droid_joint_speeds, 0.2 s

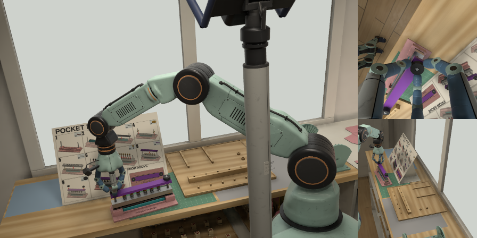R joints -44 49 69 -3 59 51, 452 444 109, 1 1 -100, 100 -9 1, 28, tips 0 -22 146, 19 10 146, -20 11 146. Torso joints 322. Base. Camera -601 646 787, 84 -38 -38, -44 -90 -7

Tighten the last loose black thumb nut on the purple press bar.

[0.00, 0.00, 0.00, -0.02, 0.00, -2.05, 0.79, 0.000, 0.000, 0.000, 0.003, 0.005, 0.004, 0.000, 0.000, 0.000, 0.000, 0.000, 0.000, 0.00]
